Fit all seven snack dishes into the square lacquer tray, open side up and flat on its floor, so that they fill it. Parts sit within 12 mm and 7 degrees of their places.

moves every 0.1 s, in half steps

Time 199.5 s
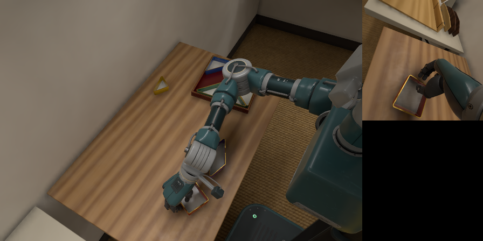C554 R493718325512599507418514445020t515529624i524565626m506564625r490540566l479539560e542663411

R502512496
R502512496
R500510497
R501510499
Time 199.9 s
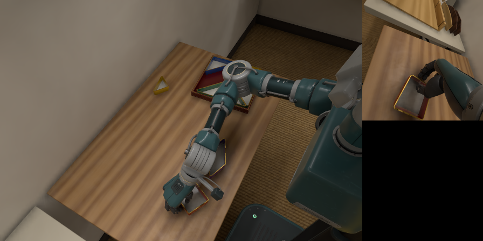C554 R493721325512599507418514445020t515529624i524565626m506564625r490540566l479539560e543665410

R501510499
R501510499
hold
R500504497
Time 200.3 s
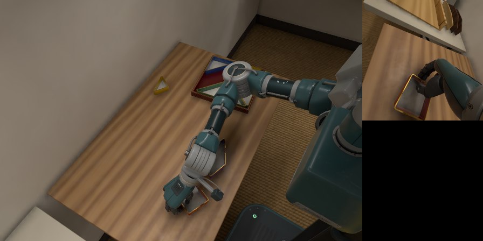C554 R493722325512599507418514445020t515529624i524565626m506564625r490540566l479539560e543666410

hold
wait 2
Rt500505500i500494500m500495500
hold
Rt500505500i500494500m500495500
